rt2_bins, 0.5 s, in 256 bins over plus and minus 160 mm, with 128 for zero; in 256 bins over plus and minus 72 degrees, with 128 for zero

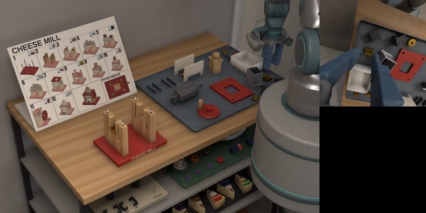R 463 -264 77, 0 0 -100, -3 100 0, 34. Base. Camera -759 1073 1165, 67 -46 -59, -56 -83 1

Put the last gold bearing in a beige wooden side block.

0 128 128 119 128 128 128 160 128 128 128
